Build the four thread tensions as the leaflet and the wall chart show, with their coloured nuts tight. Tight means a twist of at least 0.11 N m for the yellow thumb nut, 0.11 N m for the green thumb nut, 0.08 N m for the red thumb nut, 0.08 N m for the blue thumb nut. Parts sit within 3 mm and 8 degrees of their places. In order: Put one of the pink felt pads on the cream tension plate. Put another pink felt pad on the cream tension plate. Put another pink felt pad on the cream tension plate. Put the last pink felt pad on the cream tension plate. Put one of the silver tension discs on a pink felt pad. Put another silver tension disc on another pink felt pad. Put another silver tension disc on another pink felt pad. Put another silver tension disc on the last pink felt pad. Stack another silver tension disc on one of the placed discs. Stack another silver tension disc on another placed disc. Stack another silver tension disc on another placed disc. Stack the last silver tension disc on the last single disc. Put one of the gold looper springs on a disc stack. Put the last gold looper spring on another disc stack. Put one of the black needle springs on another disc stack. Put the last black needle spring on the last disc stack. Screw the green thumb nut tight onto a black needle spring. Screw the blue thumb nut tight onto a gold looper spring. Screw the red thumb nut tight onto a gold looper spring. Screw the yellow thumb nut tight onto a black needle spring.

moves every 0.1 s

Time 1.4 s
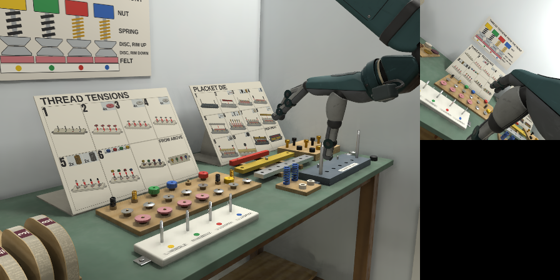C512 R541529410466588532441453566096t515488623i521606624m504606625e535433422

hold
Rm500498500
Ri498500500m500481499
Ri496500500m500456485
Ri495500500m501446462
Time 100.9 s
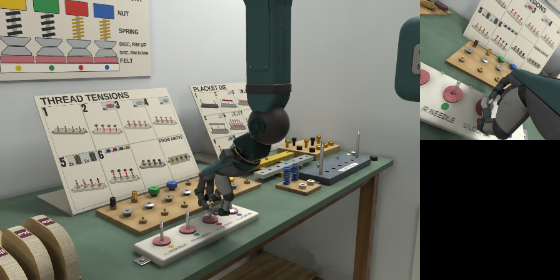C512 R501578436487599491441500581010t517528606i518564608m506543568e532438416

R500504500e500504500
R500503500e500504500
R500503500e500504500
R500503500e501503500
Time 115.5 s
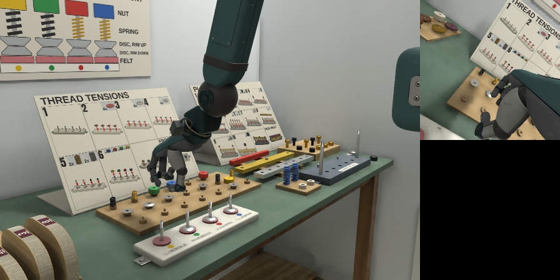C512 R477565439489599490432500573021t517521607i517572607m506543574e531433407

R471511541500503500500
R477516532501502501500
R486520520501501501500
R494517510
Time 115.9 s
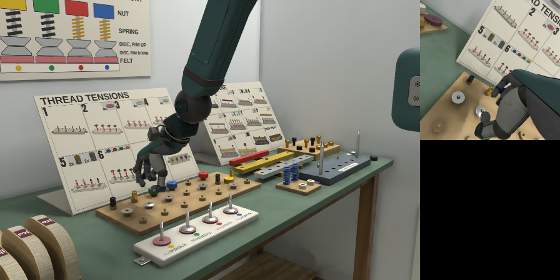C512 R465572455489599490435501576021t517521607i517572607m506543574e529446412

R499509504
hold
hold
hold
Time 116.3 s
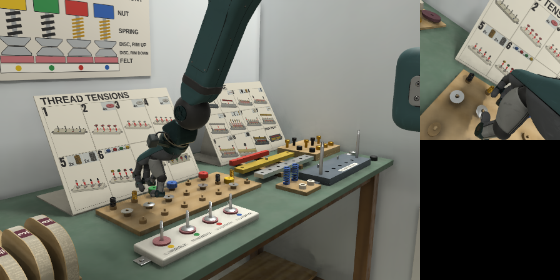C512 R465574456489599490435500576021t517521607i517572607m506543574e528448413

R501506500
R501511501
R502513501
R501511500
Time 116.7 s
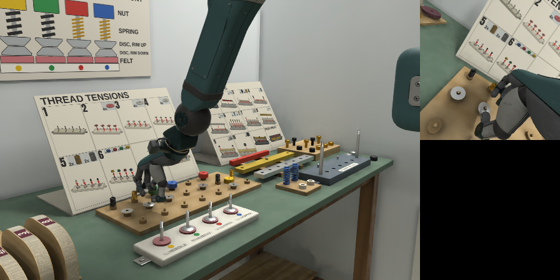C512 R465578456489599491435500576021t517521607i517572607m506543574e528451413

R501509500
R501507500
hold
hold
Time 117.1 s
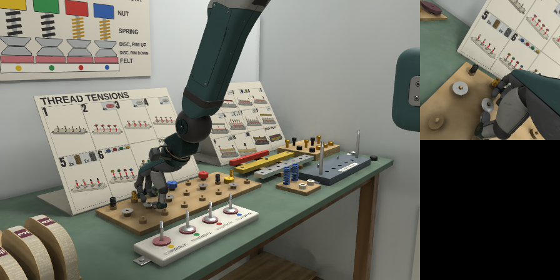C512 R465581456489599491435500576021t517521607i517572607m506543574e528454414

hold
hold
hold
hold
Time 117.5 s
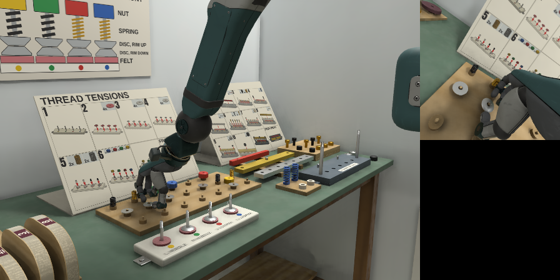C512 R465581456489599491435500576021t517521607i517572607m506543574e528454414

Rt501505500i501495501
hold
Rt500504500i500495500
Rt500502500i500495500
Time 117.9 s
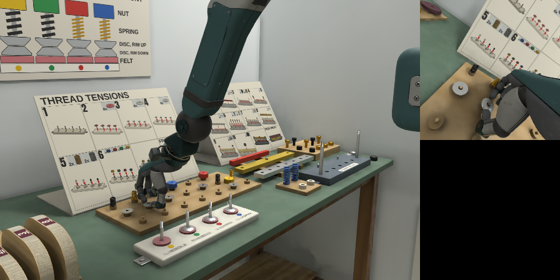C512 R465581456489599491435500576015t517526607i517567608m506543574e528454414

Ri501495500
Rt500502500i501495500
Rt500503500i500495500
Rt500501499i500498499
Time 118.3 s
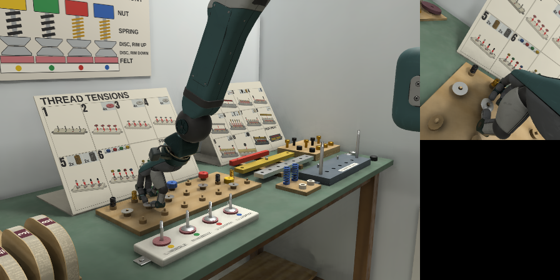C512 R465581456489599491435500576011t517527607i518563608m507543574e528454414

R500501500m500500497
hold
Rm500500497
Rm500500497
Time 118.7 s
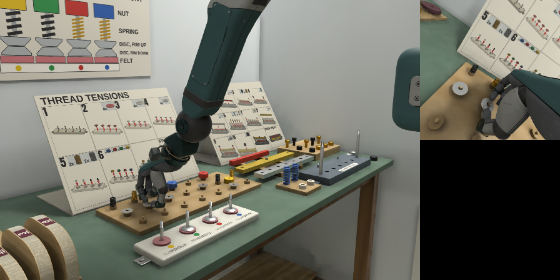C512 R465581456489599491435500576011t517527606i518563608m507543570e528454414

hold
hold
R500498500
R500491500e500491500
R500483500m500501499e500483500
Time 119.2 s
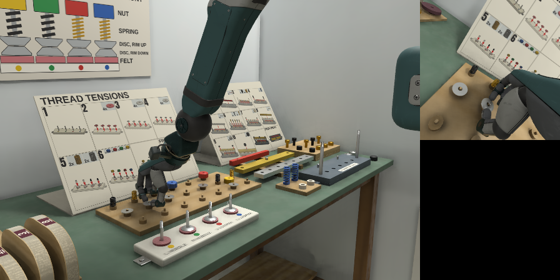C512 R465580456489599491435500576011t517527606i518563608m507543569e528452413

R500478500e500479500
R501480500e500480500
R500484500e500484500
hold
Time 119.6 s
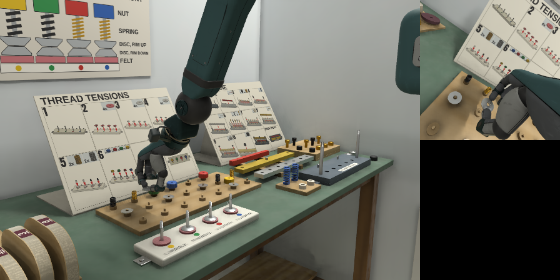C512 R465572456489599491435500576012t517527606i518563608m507544568e528444413

hold
hold
hold
hold
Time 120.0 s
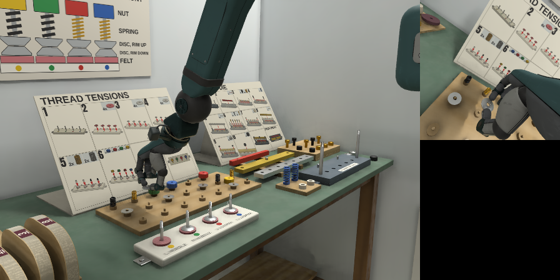C512 R465571456489599491435500576012t517527606i518563608m507544568e528443413

R504496492
R507493483500499500500
R509490473500497500500
R512490466499496499500
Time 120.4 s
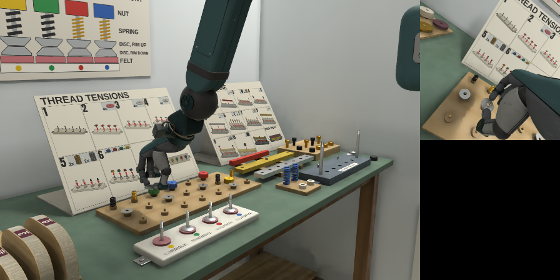C512 R469568447489599490433500574012t517527606i518563608m507544568e527438411

R513491459499495499500
R513494454499494499500
R512499452500493499500
R511503453500493500500
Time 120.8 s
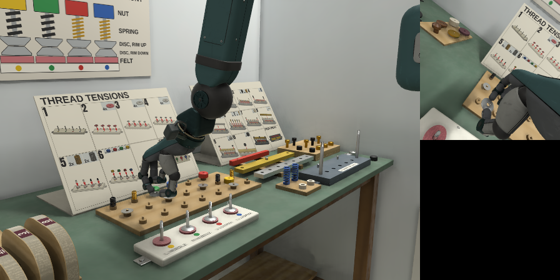C512 R474566428491599489426501568012t517527606i518563608m507544568e526430404

R511508456500494500500
R511510462500494500500
R509509471500495500500
R505507479500497500500
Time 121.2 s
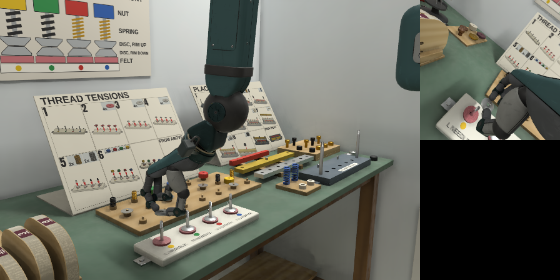C512 R478570414491599489421500561012t517527606i518563608m507544568e522431398

R502504488500498500500
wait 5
R500500500
hold
hold
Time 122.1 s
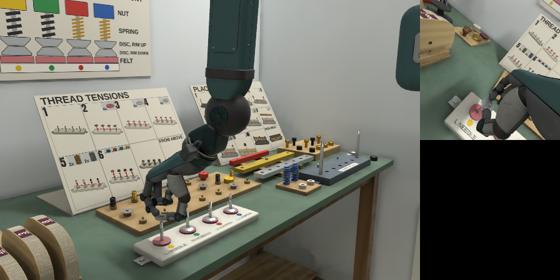C512 R479570412492599489420500560012t517527606i518563608m507544568e521432397

R500501500499501501500
R499501499499502501500
hold
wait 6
R500501500
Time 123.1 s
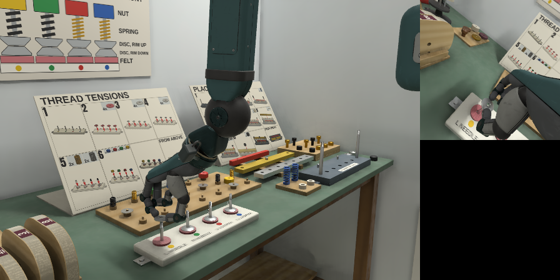C512 R478571412490599488421500562012t517527606i518563608m507544568e521432397

hold
R500501500
R500502500
R500503500e500503500
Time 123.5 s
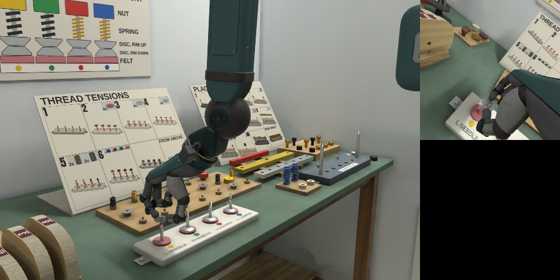C512 R478571412490599488421500562012t517527606i518563608m507544568e521433397

R500503500
R501503500e501504500
R501504500
R500504500
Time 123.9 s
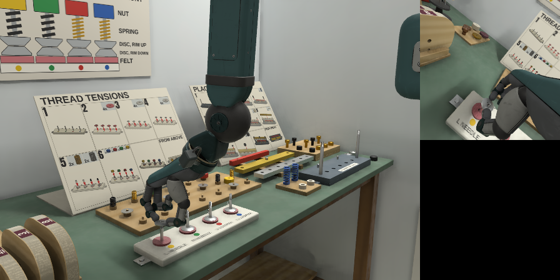C512 R478573412490599488421500562012t517527606i518563608m507544568e521435397

R500504500e500505500
R500505500
R500505500e500505500
R500505500e500505500
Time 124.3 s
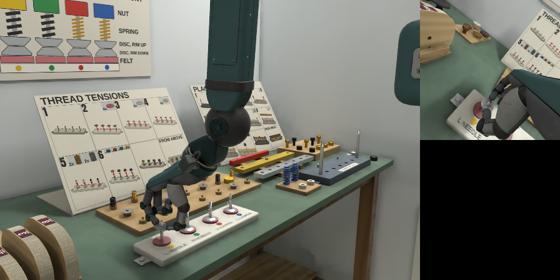C512 R478575412490599488421500562012t517527606i518563608m507544568e521436397

R500505500e500506500
R500505500e500505500
R500505500e500505500
R500504500e500505499
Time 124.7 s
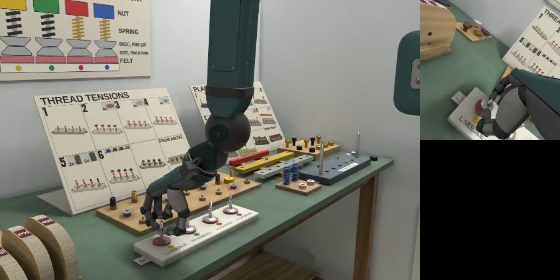C512 R478577412490599488421500562012t517527606i518563608m507544568e521439397

R500504500
R500504500e500504500
R500504500
R500503500e500503500
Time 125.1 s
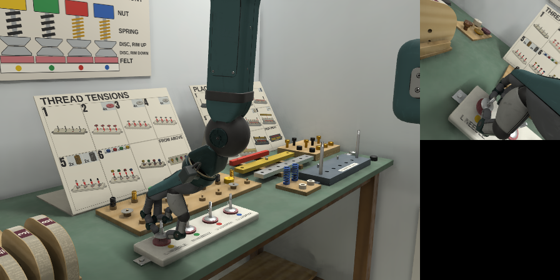C512 R478579412490599488421500562012t517527606i518563608m507544568e521441397

R500502500e500503499
R501502500
R501502500
R500501500
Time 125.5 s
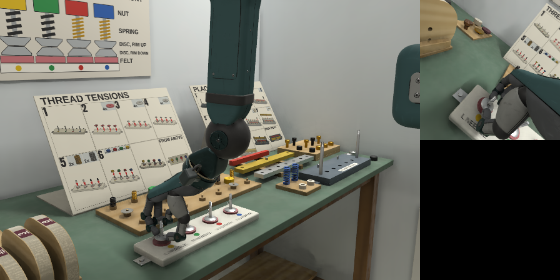C512 R478580412490599488421500562012t517527606i518563608m507544568e521441397

hold
hold
Ri500499499
Ri500499500
Rt500498500i500502500
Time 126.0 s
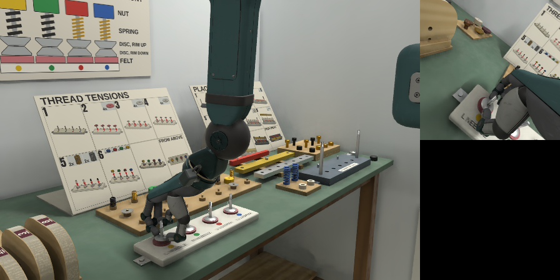C512 R478580412490599488421500562012t517527606i518563608m507544568e521442397

Rt500496500i500504500
Rt499493500i499509500m500500501
Rt499497500m500499503
Rm500499505
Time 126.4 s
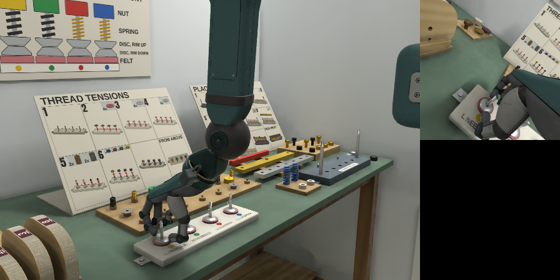C512 R478580412490599488421500562020t517522606i517569608m507544568e521442397

hold
Rm500500503
hold
R500497500
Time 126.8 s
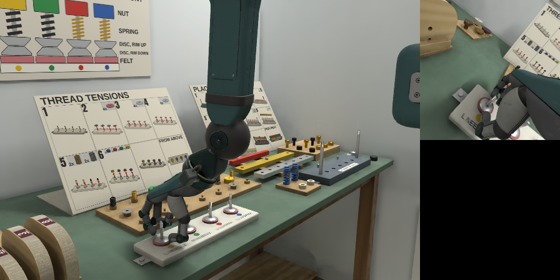C512 R478580412490599488421500562021t516522606i517572608m507543574e521442397

R500489499
R500480501500501500500
R500471505500502500500
R500467514500504500500
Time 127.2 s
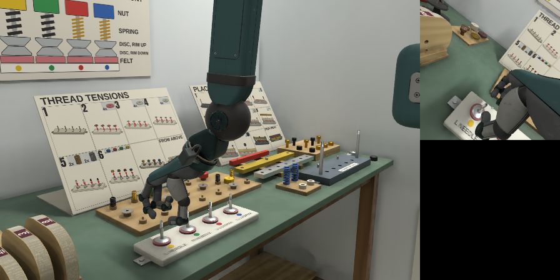C512 R478572413490599488422500563021t516522606i517572608m507543574e523434396

R500474531499507500500
R499484544499510501500m500500501
R498490549498512501500
R498495550498511501500
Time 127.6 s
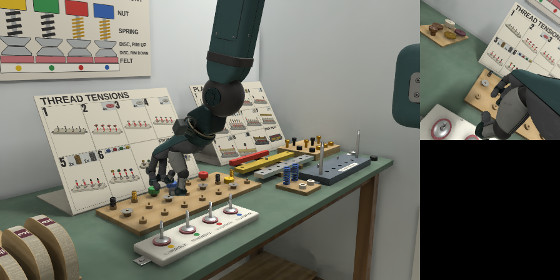C512 R478563431487598487433501574021t516522606i517572608m507543574e530429402

R499501551499511501500
R499506552499510502500
R499508551500510502500
R499509550500509502500
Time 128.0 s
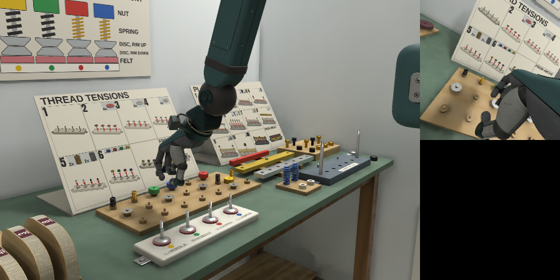C512 R477566453483598488445501583021t516522606i517572608m507543575e533435411

R498511547500508502500
R498514540500507502500
R499518526500505501500
R500518514
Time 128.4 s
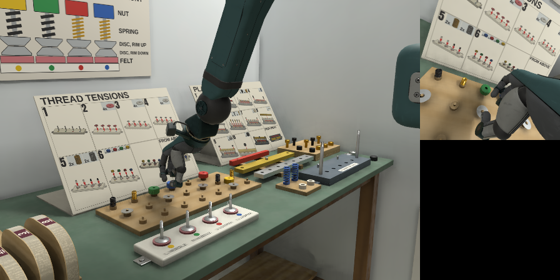C512 R475573467480597488452501588021t516522606i517572608m507543575e534445418

hold
R501503502
R501500500
hold
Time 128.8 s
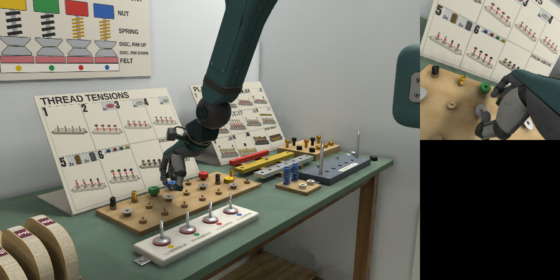C512 R476574468480597489452500588021t516522606i517572608m507543575e534447419

R500501499
R500506499
R500511498
R500512499
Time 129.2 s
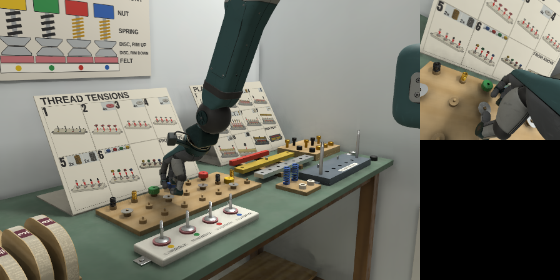C512 R476578467480597489452500588021t516522606i517572608m507543575e534449419

R500510500
R501508500
R500505500
hold
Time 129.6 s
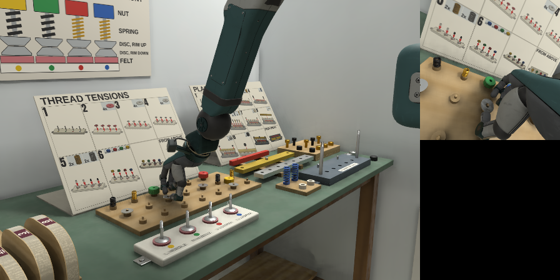C512 R476580467480597489452500588021t516522606i517572608m507543575e533453420

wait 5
Rt501505500i501495500
hold
Ri501495500
Ri500495500
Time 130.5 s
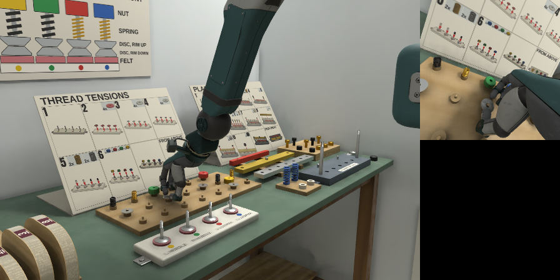C512 R476580467480597489452500588014t517526606i518567608m507543575e533453420

Rt500501500i500495500
Rt500502500i500495500
Rt500503500i501495500
Rt500499500i500499499
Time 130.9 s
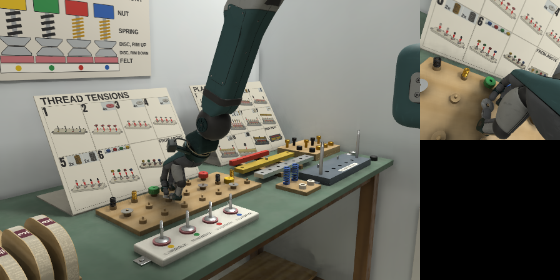C512 R476580467480597489452500588010t517528607i518563609m507543575e533453420

Rt500502499i500498498m500500498
Rm500500497
Rt500503499i500497499m500500497
Rm500500497
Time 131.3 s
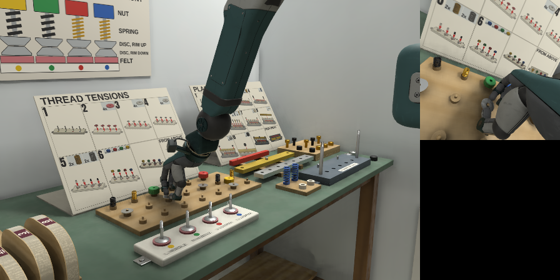C512 R476580467480597489452500588010t518528607i518563608m507543572e533453420

Rm500500497
Ri501496499m500500497
hold
R500498500
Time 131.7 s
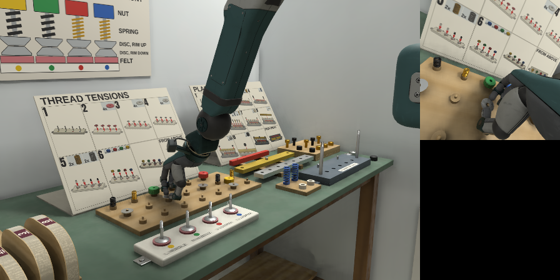C512 R476580467480597489452500588010t518528607i518563608m507543568e533453420

R500493500e500493500
R500487500e500487500
R500486500e500486500
R500492500
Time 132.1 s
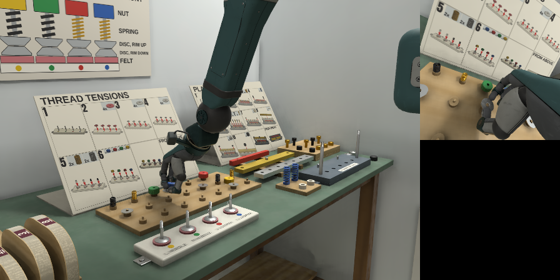C512 R476576467480597489452500588010t518529607i518563609m507543568e533448420

R500498500
hold
hold
R506493493
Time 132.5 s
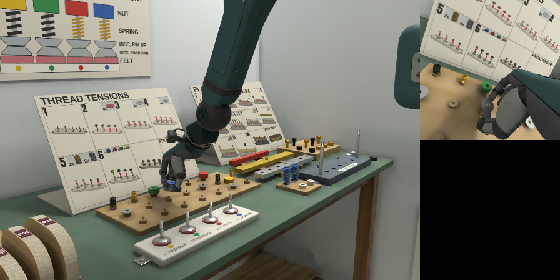C512 R476575467480597489452500588010t518529607i518563609m507543568e533448420

R513486485499500500500
R519481476
R524480469
R529483463499499500500
